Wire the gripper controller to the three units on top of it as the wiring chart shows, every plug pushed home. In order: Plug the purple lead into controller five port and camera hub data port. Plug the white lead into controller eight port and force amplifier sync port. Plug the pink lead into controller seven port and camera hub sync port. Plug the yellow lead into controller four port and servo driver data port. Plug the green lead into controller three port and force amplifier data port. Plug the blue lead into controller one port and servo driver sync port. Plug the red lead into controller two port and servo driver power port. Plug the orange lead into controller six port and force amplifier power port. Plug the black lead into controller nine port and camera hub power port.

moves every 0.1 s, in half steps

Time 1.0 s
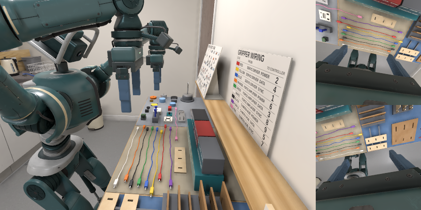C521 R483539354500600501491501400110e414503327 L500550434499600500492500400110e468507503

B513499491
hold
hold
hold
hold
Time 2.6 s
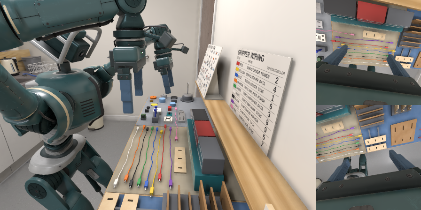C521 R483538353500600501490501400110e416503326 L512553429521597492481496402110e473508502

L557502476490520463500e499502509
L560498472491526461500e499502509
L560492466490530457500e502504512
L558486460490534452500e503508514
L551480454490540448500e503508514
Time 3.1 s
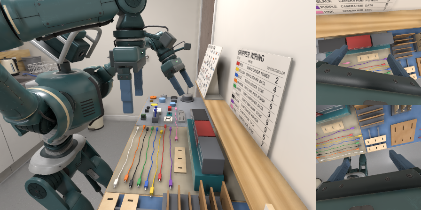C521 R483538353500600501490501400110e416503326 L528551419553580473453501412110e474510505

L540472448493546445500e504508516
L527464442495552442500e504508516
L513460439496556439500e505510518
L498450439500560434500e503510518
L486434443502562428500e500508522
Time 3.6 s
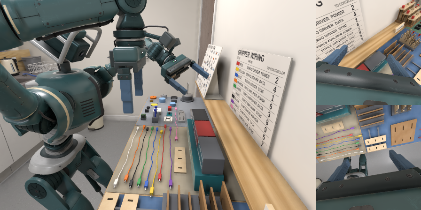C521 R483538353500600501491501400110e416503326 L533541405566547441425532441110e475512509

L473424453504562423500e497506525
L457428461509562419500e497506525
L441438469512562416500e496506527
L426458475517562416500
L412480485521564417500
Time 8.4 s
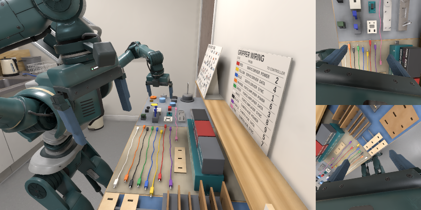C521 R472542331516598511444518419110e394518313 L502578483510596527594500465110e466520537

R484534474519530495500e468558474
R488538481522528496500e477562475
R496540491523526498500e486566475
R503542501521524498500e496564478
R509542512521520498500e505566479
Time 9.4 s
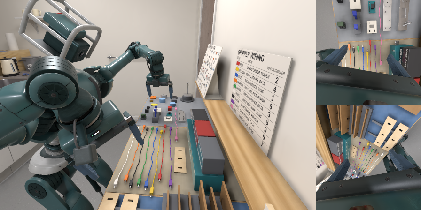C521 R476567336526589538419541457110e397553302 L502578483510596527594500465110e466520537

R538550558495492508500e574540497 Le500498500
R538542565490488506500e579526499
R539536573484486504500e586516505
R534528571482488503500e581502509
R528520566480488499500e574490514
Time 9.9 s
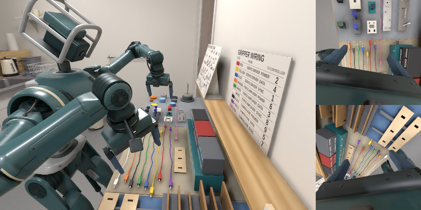C521 R486577352517593531422532447110e419560303 L502578483510596527594500465110e466520537

R525514563478488498500e572480519 Le499498498
R522512558473490496500e567468523
R519508548472490494500e561464525
R516502541471492492500e553460525
R513500534470494490500e547456527
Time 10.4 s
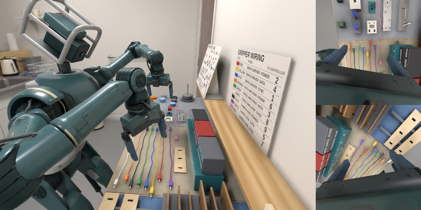C521 R492580369520598506429518431110e437551309 L502578483510596527594500465110e466520537

R511500528472494489500e539454528
R511498522474494489500e529454525
R510494515474496489500e528456528
R509494512477498490500e524458527
R507494508479498489500e516458524
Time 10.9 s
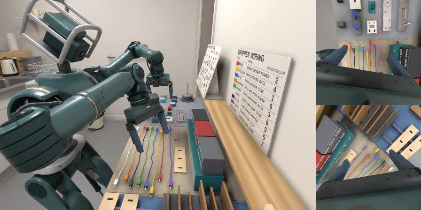C521 R495579374530594482434507425110e446539317 L502578483510596527594500465110e466520537

R508492503481498490500e511462522
R505492502484498491500e507468519
R504494500486500492500e506476515
R504494500490500495500
R502496499495500498500
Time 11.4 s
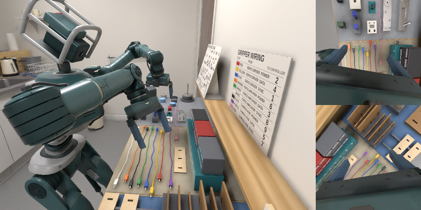C521 R497577375537587469435501424110e448531322 L502578483510596527594500465110e466520537

R502498499497500499500
hold
R500500500
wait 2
B499501500
B497506500
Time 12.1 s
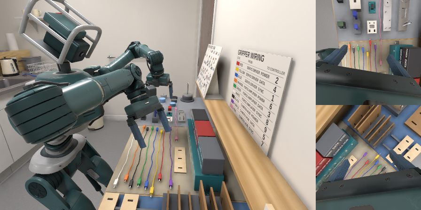C521 R497577375538587468435500424110e448531322 L501578483510596528594500465110e466520537

B495515500
B493522500
B492526500
B492527499
B493524499
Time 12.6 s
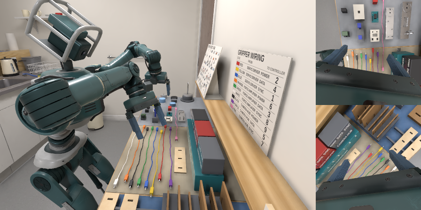C521 R494577388538587468435500424110e446531334 L499578496510596527594500465110e463520549

B495516500
B498507500
hold
hold
hold
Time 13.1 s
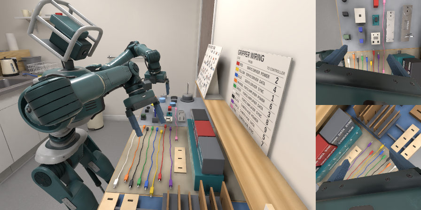C521 R493577391538587468435500424110e445531339 L498578499510596527594500465110e463520553

hold
hold
hold
R503508497500506500460 L505508496500498500460
R508518493503512501460 L509518490500496500460
R515532488505520502460 L515532483502492499460
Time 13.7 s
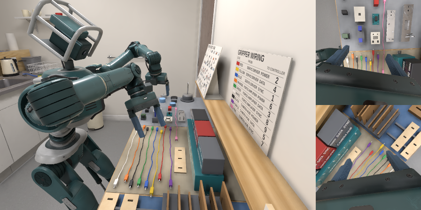C521 R494580390535587466430501429090e446531339 L499581498510596528594500467096e464520552

R519544482505528502460 L521542477502488499460
R522550479505532502460 L524550473502488499460
R524554480506534504460 L526554473502488499460
R524554480508534503460 L526552473502486499460
R524554480507536502460 L525552471500486500460
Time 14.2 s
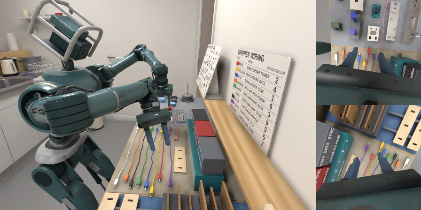C521 R501594384521590463411502454045e450538340 L506595490506595531598500479051e473524542

R524554478505536502468 L525554471502488499462e530518456
R522554481505534502500 L526554473502488499500
R522554481507534502500 L524554473502486499500
R521554483507534502500 L522554474502486499500
R519554484507534502500 L520554475502488499500
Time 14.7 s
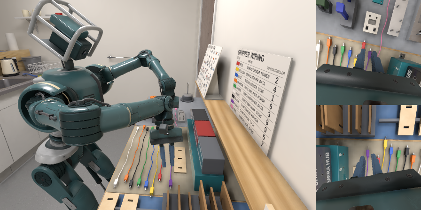C521 R507610379506593463401501487018e455546342 L513610483502594534600501492018e481531529

R518548486505530502500 L519548478499490498500
R513536490505522502500 L515536483499492498500
R508522493503514501500 L510524492500494500500
R503512497502508499500 L505512496
hold
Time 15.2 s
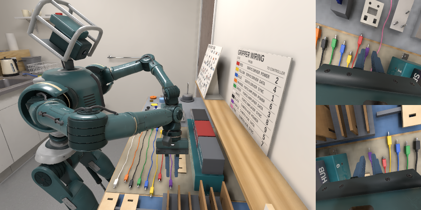C521 R509617377499594466400500503018e457551343 L516617480500594534600500498018e485537524

hold
R500498500
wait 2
R498508501500502500500 L499506498500502500500
R498516501500504500500 L499516498
R496526501500506500500e503506503 L499526498500502500500
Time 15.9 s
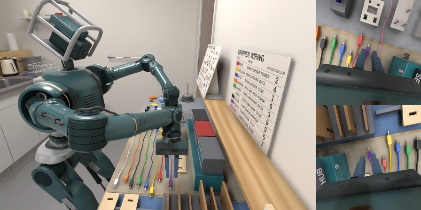C521 R509619377499594466400500504018e457551343 L516619480501594534600500497018e485538523

R496532501500506500500e503506503 L499530498500502500500
R498530501 L499528498
R500526500 L500526500
R500518500 L500518500
R500512500 L500512500
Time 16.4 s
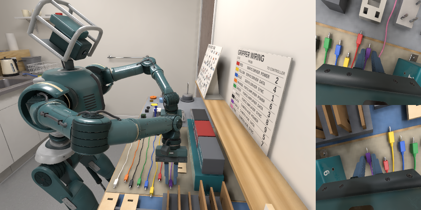C521 R509626377498594466400500507018e458554344 L516626479501594534600500496018e486542522

hold
hold
R500502500501500502482 L500502500500500500482
R500500500 L500500500
hold
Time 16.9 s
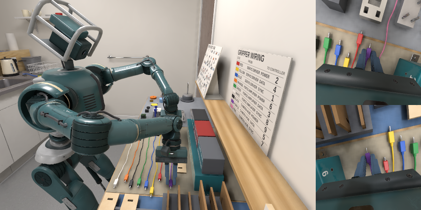C521 R508626377497594466400500507012e458554344 L515626479501594534600500496011e486542522

hold
hold
hold
hold
R500490500 L499490498500502500500
R499478503499498498500 L500478496500504500500
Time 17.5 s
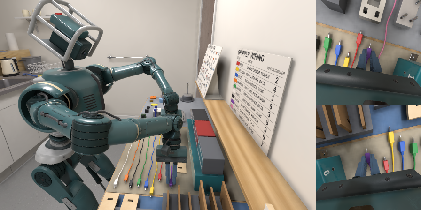C521 R509625377497594466400500507011e458554344 L516625479501594534600500495011e486542522

R500466506501490497500 L500466494499510498500
R501460508503482497500 L499460492497518497500
R500458511503474497500 L498458490496528495500e487464511
R501460513504470494500 L499460487496532495500
R502462512506468493500 L500464483494534496500
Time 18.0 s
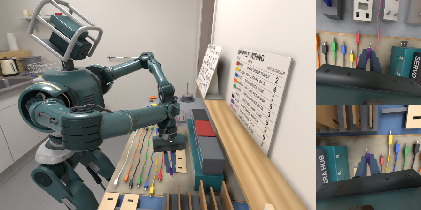C521 R509614380509595470401504485011e455549341 L515614476512595529596496472011e483534525

R504468511506466493500 L499472477494536496500
R508476510506466493500 L501482470496536495500
R511482506506466493500 L503492463494536496500
R513484506506466493500 L504494455494536496500
R513484506505466492500 L502496454494536496500
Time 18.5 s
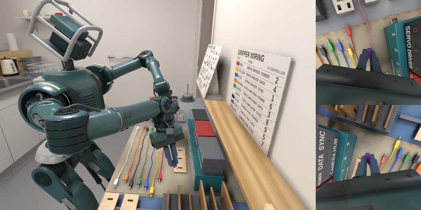C521 R511608382521595479410511457011e450547337 L516610468523595519583491444011e483532525

R511484506505464492500 L502498454493536494500
R510486505506466493500 L502498454493536494500
R512486504506466493500e482498488 L502498454494536496500
R513486506506466493500e483494489 L502498454494536496500
R511486506506466493500e482502488 L502498454493536494500
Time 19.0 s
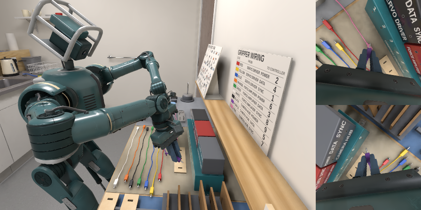C521 R515604384533594495433520429011e444547333 L516610454533595502555483418011e483533522

R511486506506466493500e482506488 L502496454493536494500
R511486506506466493500 L502496454496536495500
R511484506505466492500 L502498454496536495500
R508484505506466493500 L500498455493536494500
R508484505506466493500 L500498455493534494500
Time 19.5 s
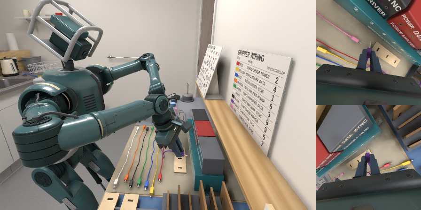C521 R518600386538592513461528413011e440549329 L517609441535592485523476406011e484535520

R509486507506466493500 L500496455494536496500
R511486506504466494500 L500498455494536496500e504506488
R514490508504470494500 L502504456494532496500
R516498507504474494500 L510512460494526496500
R520510507503482497500 L519526467497518497500
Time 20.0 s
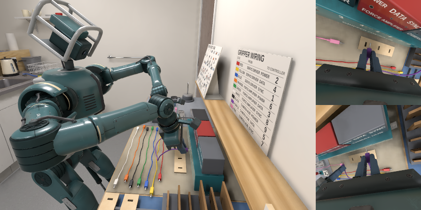C521 R521597387537589527487533407011e439551329 L518610430532590471496471404011e486539517

R524518508501492497500 L525534475499510498500
R522518507 L521532483
R512516504500498500500 L515524490
R505508502 L509512496
R503502501
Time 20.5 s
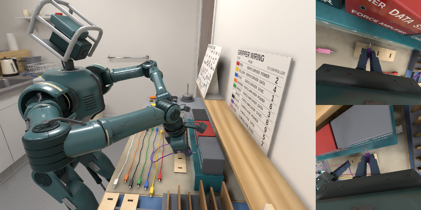C521 R525601389537588529491534406011e442552331 L523617426532590470491471405011e487545512

hold
hold
R504502500 L506502498
R507504502 L509504496
R510502503 L511502496
R511500500 L512500498
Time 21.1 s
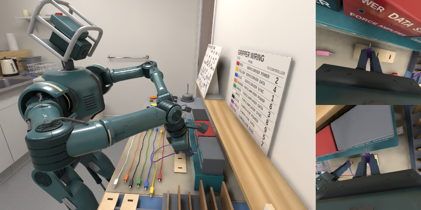C521 R527602389537588529491534406011e443553331 L524617425532590470491471405011e488546511

R513500499 L513500499
R516500498 L517500500
R521500498 L521500498
R525500499 L525500497
R529500497 L529500497
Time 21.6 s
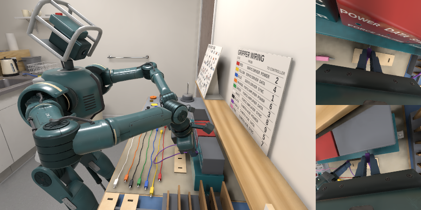C521 R531602389536589529491534406011e446553334 L528617425531590470491471405011e488547510

R529500497 L529500497
R527500498500502496500 L527500498
hold
hold
R506500500 L506502500
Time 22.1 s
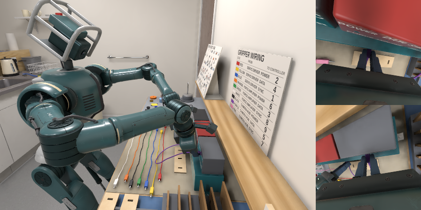C521 R532602389535589529491534406011e448553335 L530617425530591470491472405011e488548509

R498502501 L496502501
R496502501 L494502502
R496502501 L496502501500500500500
L496502501
hold
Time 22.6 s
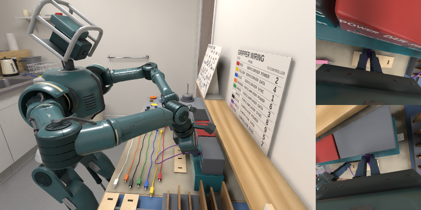C521 R532602389538588529491534406011e446553333 L530617425532590469491471405011e488547510

R496502501501500502510 L496502501501500502510
R498502501501500502507 L499502503501500502507
R502500499 L501500502
R504498499 L503500501
hold
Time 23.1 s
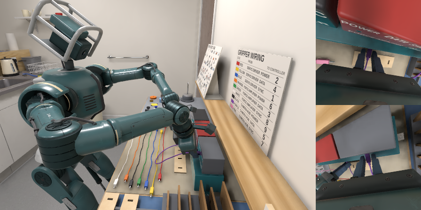C521 R532602389537588529491534407018e447553334 L530618425531590469491471405018e488548510

hold
hold
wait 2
R495494498e497490499 L494492502
R488486496 L490482506
R483478494498506501500 L482468514502494499500
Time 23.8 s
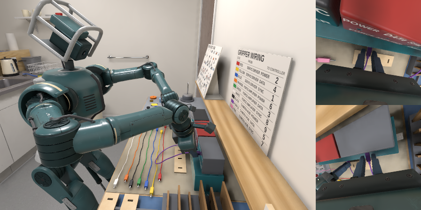C521 R531601388537588529491534407018e445552333 L529616426531590469491471405018e488546511

R482474492496514501500 L477456518503486501500
R486478491495522504500 L476446522503478503500
R489484489496528506500 L475440525504472505500
R490490491494532507500 L474440527504468505500e484446504
R486492491494534507500 L473446530507466506500
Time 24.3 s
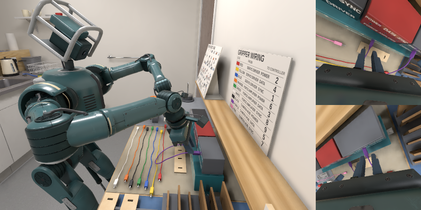C521 R527595385539591517469530410018e444548332 L522601432535592479513474404018e485534514

R471494492494536507500 L466458535507464506500
R458498493493536505500 L459474537507464506500
R444502494492534507500 L454490546506466504500
R432504492492534507500 L449502550506466504500
R426506492494536507500 L447506551507464506500
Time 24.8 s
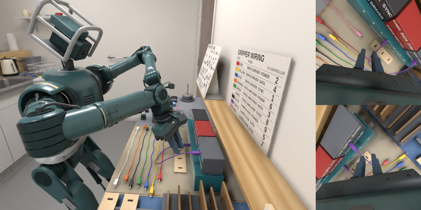C521 R514595383536593497439521424018e441545331 L510595443534594497545480413018e481525517

R426506492494536507500e481490490 L444504550507464506500
R426506492494534507500e485488495 L442504550507466506500
R425508495494534507500e488490496 L445506551507466506500
R427512494495536508500 L446512549507464506500
R431518493495536508500 L447518546506464504500e492488507
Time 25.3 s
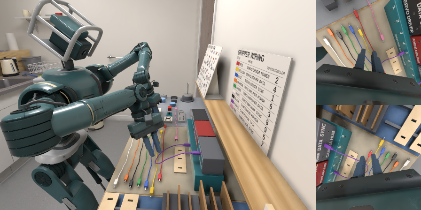C521 R494597381527594481416514447018e436542329 L495597457528595513573488432018e478520521

R433528494492536507500 L449528546506466504500e494492507
R436534495492534507500 L450534543505466507500e499500503
R436540495494534507500 L452540542505464507500
R438540494494536507500 L453542540507464506500
R438542494495536508500 L453542540507466506500
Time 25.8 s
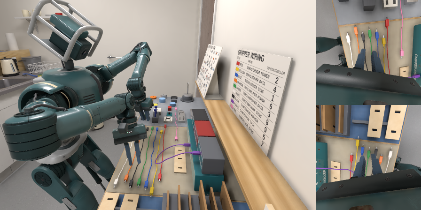C521 R475606380513594468403506478018e437545329 L481606469517595526592494460018e478521522

R438542496494534507500 L453542540506466504500
R441538497494532507500 L455540539504468505500
R447534497494530507500 L459536533504470505500
R461526498495524504500 L469526525504478505500
R474518499497516503500 L479516517503486503500
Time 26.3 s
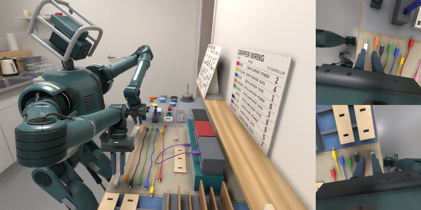C521 R461616379498592461400501506018e439549329 L469616479505594533599500487018e480525523

R487508499 L490508508
L497504503500498500500
L500500500
hold
hold
hold
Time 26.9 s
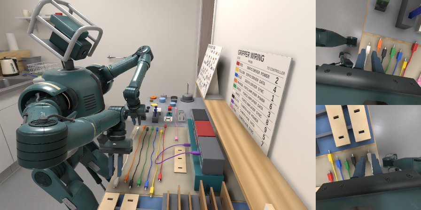C521 R459617378496592461400500509018e440550329 L468617480503594534600500490018e480526524

R500508500 L501508502
R501516502e505500502 L502516506
R501524502500498500500 L500526506500498500500e505508496
R501530502 L500530506
R498530501 L501528504
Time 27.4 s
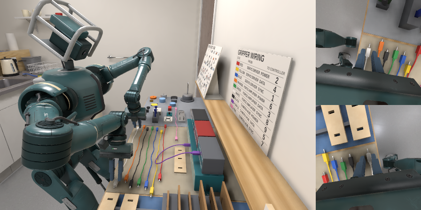C521 R459623379497592461400500508018e441551330 L468623481503594534600500491018e481528523

R500526500 L501526502
R500518500 L500520500
R498512501 L500512500
R500506500
hold
hold
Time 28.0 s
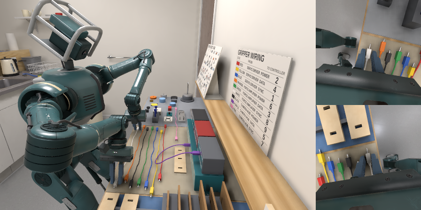C521 R459626379497592461400500508018e442553330 L468626481503594534600500491017e483530522

R500504500502500499482 L500504500500500500482
R500500500 L500500500
hold
hold
hold
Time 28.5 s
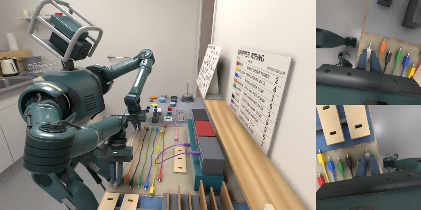C521 R459626379497592461400500508011e441553330 L468626481503594534600500491011e482530522

hold
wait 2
R499490503500498500500 L501490497
R500476504500496500500 L500476496500504500500
R500460506500492500500 L497460493497510499500
R500448511501486497500 L498448488497516497500
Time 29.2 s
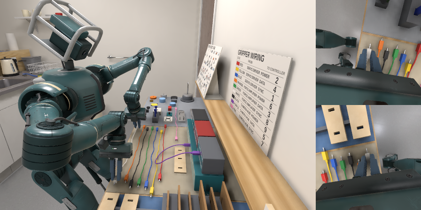C521 R459621380498592461400501505011e441551330 L468621480505594533599499487011e481527523

R503446514503478497500 L503444480496524495500
R513452510503472497500 L511450472494532496500
R526462505504468494500 L524464463494534496500
R537472501504468494500 L538474455493534494500e495486487
R543482496505470496500 L546480448493536494500
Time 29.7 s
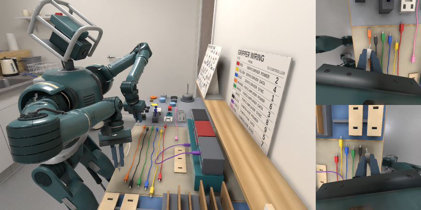C521 R464609382512593466402505479011e437546328 L473609472518595525591494460011e478521523

R545484495504470494500 L548484447493536494500
R546486497504468494500e479494489 L550488446493534494500
R548486496504468494500 L551486444493534494500
R547484495504470494500 L549486444493534494500
R545484495504470494500 L548486447493536494500
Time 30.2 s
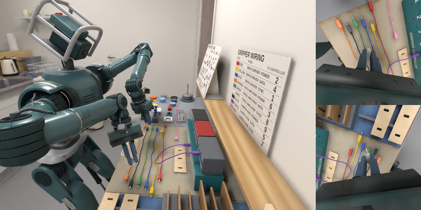C521 R477605380525594476413511452011e431546326 L487605457528595511573486433011e479522519

R546484497504468494500 L548484447492536495500
R546484497504468494500 L547484445492534495500
R545484495504470494500 L547486445493534494500
R545486495504470494500 L547484445493536492500
R544486498506468493500 L547484445493536492500
